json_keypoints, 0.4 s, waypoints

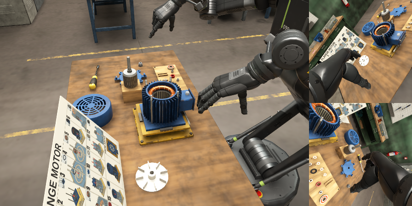R 538 -248 282, 14 -31 -94, 90 43 -1, 72, tips 15 -12 123, 15 105 124, 6 43 75, -10 40 70, -21 39 61. L 476 295 281, 0 0 -100, -91 42 0, 96, tips 15 11 124, 21 -102 126, 4 -105 125, -12 -105 121, -28 -103 103. Base. Camera 746 740 702, -13 -76 -64, -98 18 -1
{"right": {"points": [521.0, -210.7, 394.4, 496.8, -267.8, 281.9, 579.5, -228.1, 281.3], "thumb": [14.7, -12.4, 122.6], "index": [15.3, 105.2, 123.7], "middle": [6.1, 43.5, 74.9], "ring": [-10.3, 39.8, 69.7], "little": [-21.2, 38.8, 61.0]}, "left": {"points": [476.8, 295.5, 401.3, 423.8, 319.5, 281.4, 529.1, 270.8, 281.2], "thumb": [15.2, 10.6, 123.6], "index": [20.8, -101.8, 125.5], "middle": [4.3, -104.6, 125.5], "ring": [-12.4, -104.7, 121.4], "little": [-27.8, -103.1, 102.9]}, "base": [0.0, 0.0, 0.000]}

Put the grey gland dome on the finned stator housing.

{"right": {"points": [523.7, -217.9, 386.3, 501.3, -274.0, 273.8, 580.3, -236.0, 273.2], "thumb": [15.7, -7.4, 124.6], "index": [15.3, 101.2, 125.7], "middle": [6.1, 43.3, 74.0], "ring": [-10.3, 39.7, 65.9], "little": [-21.2, 38.8, 60.0]}, "left": {"points": [476.8, 295.3, 401.3, 423.8, 319.4, 281.4, 529.1, 270.7, 281.2], "thumb": [15.3, 10.5, 123.6], "index": [20.9, -103.8, 125.3], "ring": [-12.5, -105.3, 121.5], "little": [-28.2, -102.5, 102.7]}}
